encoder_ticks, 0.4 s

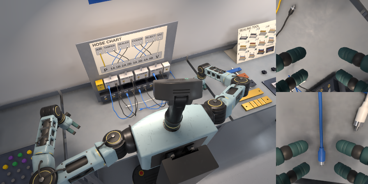R joints 65 70 -88 77 88 -67 -4, 459 -470 27, -1 2 -100, 98 19 0, 34, tips 19 -25 110, 19 25 110, -19 25 110, -19 -25 110. L joints 74 111 -74 118 101 -82 -132, 331 461 221, 9 -12 -99, 76 65 -1, 40, tips 19 28 113, 19 -28 113, -19 -28 112, -19 28 112. Torso joints 789. Base. Camera -204 205 1115, 58 -16 -80, -32 -95 -4
2785,2846,1049,2926,3045,1281,2003,34,19,-25,110,19,25,110,-19,25,110,-19,-25,110,2891,3307,1210,3394,3202,1110,548,40,19,28,113,19,-28,113,-19,-28,112,-19,28,112,789,0,0,2048

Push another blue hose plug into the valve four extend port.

2740,2807,1042,2870,3047,1335,1979,19,19,-17,109,19,18,110,-19,17,109,-19,-18,109,2891,3307,1210,3394,3202,1110,547,41,19,28,112,19,-28,112,-19,-28,112,-19,28,112,789,0,0,2048
